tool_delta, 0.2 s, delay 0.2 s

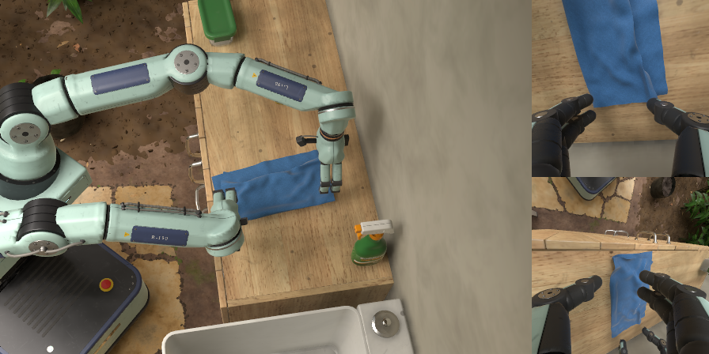R -73 1591 672, 3 87 50, -17 -49 86, 60, tips 0 -42 177, 15 40 178, -15 40 178. L 177 1625 824, 0 100 -8, -9 8 99, 87, tips 0 55 177, 15 -54 178, -15 -53 178. Camera 2509, 1 90 44, 100 -1 0

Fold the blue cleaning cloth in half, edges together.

R500500500500500500501t500499500i500500500m500500500 L495495512507500506533t500517500i500484500m500482500
